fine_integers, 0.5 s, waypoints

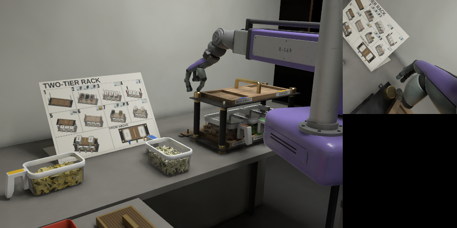R 643 242 1013, 0 0 -100, 78 62 0, 23, tips 9 36 118, 24 74 123, 6 74 123, -9 31 79, -18 32 70. Base. Camera -608 608 1274, 94 -20 -27, -21 -98 0
64348,24156,101323,13619,28293,-16,2280,863,3642,11761,2389,7410,12265,648,7434,12267,-873,3117,7855,-1786,3229,7011,0,0,0

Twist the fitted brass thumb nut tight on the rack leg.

63232,23526,100807,13604,28312,-46,3951,1411,1943,12198,2386,7415,12264,644,7439,12264,-879,3092,7767,-1749,3197,7100,-43,-15,3
